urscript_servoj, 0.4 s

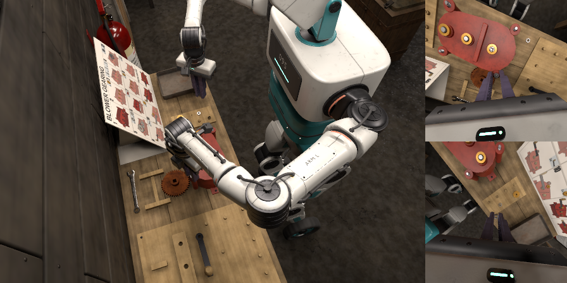R joints 91 55 -91 127 -90 89 -156, 358 -202 948, 0 0 -100, 75 -67 0, 12. L joints 96 27 -103 95 94 -79 -82, 469 102 918, 0 0 -100, -51 86 0, 21. Torso joints 383. Base. Camera 459 559 1824, -8 -52 -85, -96 27 -7
servoj([1.5801, 0.9513, -1.5839, 2.2081, -1.5670, 1.5600, -2.7259]) # right
rq_move(231) # right
servoj([1.6741, 0.4723, -1.8035, 1.6573, 1.6463, -1.3775, -1.4345]) # left
rq_move(214) # left
set_torso([0.383])
set_base([0.000, 0.000, 0.0000])

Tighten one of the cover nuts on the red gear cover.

servoj([1.5768, 0.9518, -1.5862, 2.2083, -1.5711, 1.5571, -2.7262]) # right
rq_move(255) # right
servoj([1.6974, 0.4651, -1.8389, 1.6564, 1.6649, -1.3519, -0.4824]) # left
set_torso([0.385])
set_base([0.000, 0.000, 0.0001])
